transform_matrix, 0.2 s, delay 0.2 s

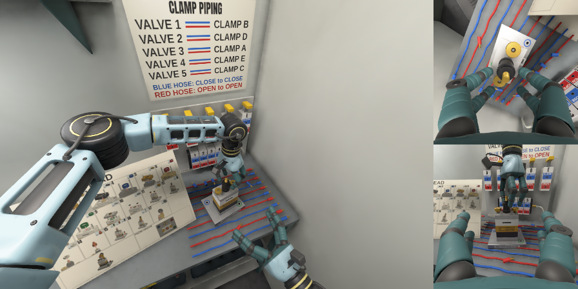R 357 -65 1011, 77 64 7, 64 -77 0, 112, tips 19 -66 131, 19 66 131, -19 66 131, -19 -66 131. L 498 26 1025, -1 -1 -100, 46 89 -1, 40, tips 19 28 131, 19 -28 131, -19 -27 131, -19 28 131. Base. Camera 138 13 1473, 77 12 -62, 16 -99 0
right matrix: -0.051 0.642 0.765 0.357 -0.045 -0.767 0.640 -0.065 0.998 -0.002 0.068 1.011; gripper: 0.112; thumb: 0.019 -0.066 0.131; index: 0.019 0.066 0.131; middle: -0.019 0.066 0.131; ring: -0.019 -0.066 0.131
left matrix: -0.886 0.464 -0.006 0.498 0.464 0.886 -0.006 0.026 0.002 -0.008 -1.000 1.025; gripper: 0.040; thumb: 0.019 0.028 0.131; index: 0.019 -0.028 0.131; middle: -0.019 -0.027 0.131; ring: -0.019 0.028 0.131
base: 0.000 0.000 0.000

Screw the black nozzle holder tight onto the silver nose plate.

right matrix: -0.051 0.642 0.765 0.357 -0.043 -0.767 0.641 -0.065 0.998 0.000 0.067 1.011
left matrix: -0.990 -0.144 -0.002 0.500 -0.144 0.990 -0.001 0.037 0.003 -0.001 -1.000 1.023; gripper: 0.039
